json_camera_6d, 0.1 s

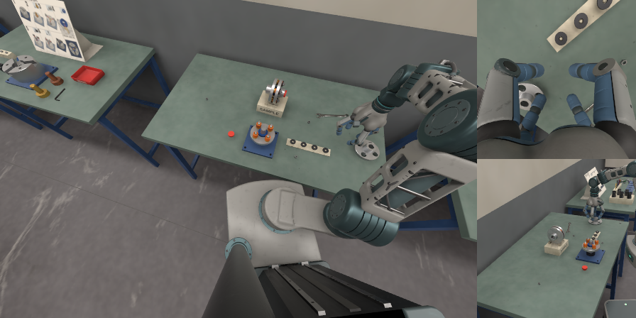R 475 -107 678, -1 42 91, 21 -89 41, 62, tips 0 -40 157, 40 0 157, 0 40 157, -40 0 157. Base. Camera 684, 0 -42 -91
{"arm": {"position": [0.475, -0.107, 0.678], "rotation": [-0.978, -0.191, 0.083, 0.208, -0.886, 0.414], "gripper": 0.062, "thumb": [0.000, -0.040, 0.157], "index": [0.040, 0.000, 0.157], "middle": [0.000, 0.040, 0.157], "ring": [-0.040, 0.000, 0.157]}, "base": [0.000, 0.000, 0.000]}

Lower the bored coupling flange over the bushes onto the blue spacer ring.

{"arm": {"position": [0.531, -0.095, 0.685], "rotation": [-0.982, -0.172, 0.083, 0.191, -0.890, 0.413], "gripper": 0.062, "thumb": [0.000, -0.040, 0.157], "index": [0.041, 0.000, 0.157], "middle": [0.000, 0.041, 0.157], "ring": [-0.040, 0.000, 0.157]}, "base": [0.000, 0.000, 0.000]}
